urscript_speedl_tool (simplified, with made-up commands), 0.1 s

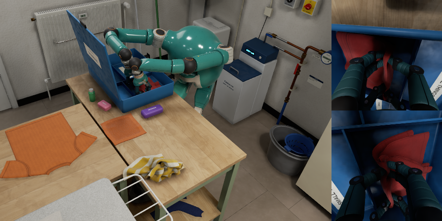R -144 1078 1536, 22 96 16, 84 -27 47, 0, tips 0 -8 142, 12 7 144, -12 7 144. L -83 1081 1445, 21 96 16, -79 27 -55, 1, tips 0 8 142, 12 -11 145, -12 -9 145. Base. Camera 1925, 3 64 77, 100 -4 0

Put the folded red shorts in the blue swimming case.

right: speedl(in_tool([-0.007, -0.021, 0.023, -0.14, 0.02, -0.13]), a=5)
right: rq_move(255)
right: set_thumb([0.000, 0.000, 0.000])
right: set_index([0.000, 0.000, 0.000])
right: set_middle([0.000, 0.000, 0.000])
left: speedl(in_tool([-0.009, 0.017, 0.024, 0.18, 0.05, -0.01]), a=5)
left: rq_move(255)
left: set_thumb([0.000, 0.000, 0.000])
left: set_index([0.000, 0.000, 0.000])
left: set_middle([0.000, 0.000, 0.000])
set_base([0.000, 0.000, 0.00])
